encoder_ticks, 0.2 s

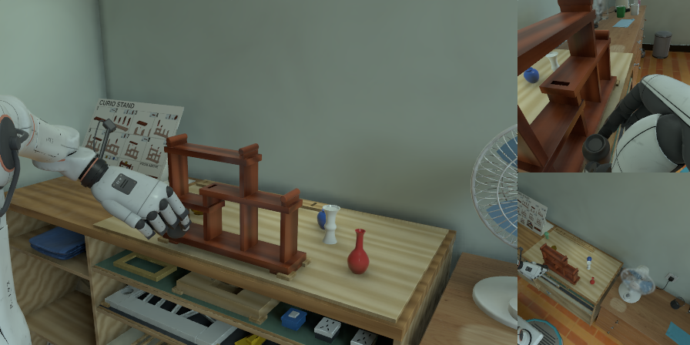R joints -43 -1 109 -82 98 129, 555 160 84, 62 -1 -79, -1 -100 1, 21, tips 21 37 176, 22 94 178, 10 64 89, -14 61 79, -31 60 72. Torso joints 256. Base. Camera -153 -505 475, 82 51 -28, 53 -85 0
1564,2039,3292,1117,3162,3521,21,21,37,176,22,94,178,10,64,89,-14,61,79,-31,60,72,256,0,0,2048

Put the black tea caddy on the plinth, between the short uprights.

1573,2053,3289,1123,3142,3531,6,22,49,174,23,83,176,10,65,89,-14,61,79,-30,59,72,256,0,0,2048
